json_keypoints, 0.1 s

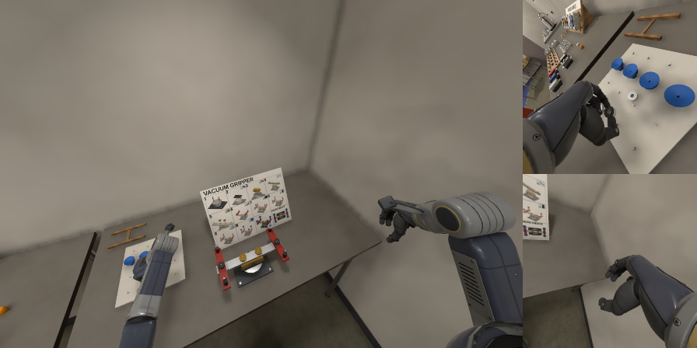R 393 -390 366, 0 0 -100, 92 -39 0, 44, tips 15 18 124, 24 76 125, 6 76 125, -10 40 66, -22 39 59. L 463 406 52, 0 0 -100, 3 -100 0, 8, tips 18 -30 107, 18 -63 108, 6 -44 66, -10 -41 59, -21 -40 53. Base. Camera 120 -6 801, 79 -5 -61, -7 -100 0
{"right": {"points": [393.3, -390.5, 486.2, 364.1, -378.1, 366.1, 422.8, -402.9, 366.2], "thumb": [14.6, 17.6, 124.2], "index": [23.9, 76.4, 125.2], "middle": [6.3, 76.2, 125.4], "ring": [-9.8, 40.1, 65.9], "little": [-21.5, 38.8, 59.3]}, "left": {"points": [462.9, 406.0, 172.2, 463.6, 391.9, 52.2, 462.9, 420.3, 52.2], "thumb": [17.7, -29.7, 106.6], "index": [17.8, -62.7, 108.4], "middle": [6.3, -43.6, 66.1], "ring": [-9.5, -40.6, 58.7], "little": [-21.1, -40.0, 53.2]}, "base": [0.0, 0.0, 0.000]}

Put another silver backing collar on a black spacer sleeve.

{"right": {"points": [393.1, -390.7, 486.2, 363.6, -378.2, 366.2, 422.8, -403.2, 366.2], "thumb": [14.7, 17.6, 124.2], "index": [23.9, 76.4, 125.1], "middle": [6.3, 76.9, 124.9], "ring": [-9.9, 40.2, 65.9], "little": [-21.3, 38.7, 59.3]}, "left": {"points": [464.0, 376.5, 210.8, 463.6, 366.7, 90.8, 464.8, 386.7, 90.9], "thumb": [17.6, -32.9, 105.1], "index": [19.2, -56.7, 105.7], "middle": [6.3, -43.6, 63.1], "ring": [-9.6, -41.3, 57.1], "little": [-21.1, -41.0, 51.2]}}
